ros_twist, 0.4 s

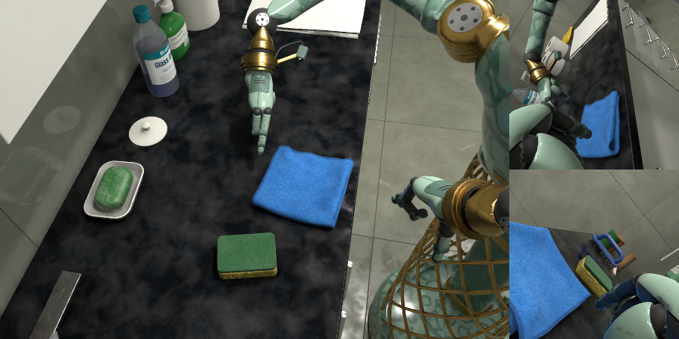R 370 -337 53, 22 21 -95, 57 77 30, 55, tips 12 -7 104, 13 85 105, 5 37 62. L 327 -8 152, 17 -3 -99, 18 98 0, 60, tips 12 11 103, 13 -87 104, 6 -37 63. Camera 641 166 724, -26 -53 -81, -85 53 -7

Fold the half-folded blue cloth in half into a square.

right_twist: {linear: {x: 0.049, y: -0.013, z: -0.030}, angular: {x: -0.16, y: -0.69, z: 0.82}}
right_gripper: {position: 0.056}
right_thumb: {thumb_x: 0.000, thumb_y: 0.000, thumb_z: 0.000}
right_index: {index_x: 0.000, index_y: 0.000, index_z: 0.000}
right_middle: {middle_x: 0.000, middle_y: 0.000, middle_z: 0.000}
left_twist: {linear: {x: 0.000, y: 0.000, z: 0.000}, angular: {x: 0.00, y: 0.00, z: 0.00}}
left_gripper: {position: 0.060}
left_thumb: {thumb_x: 0.000, thumb_y: 0.000, thumb_z: 0.000}
left_index: {index_x: 0.000, index_y: 0.000, index_z: 0.000}
left_middle: {middle_x: 0.000, middle_y: 0.000, middle_z: 0.000}
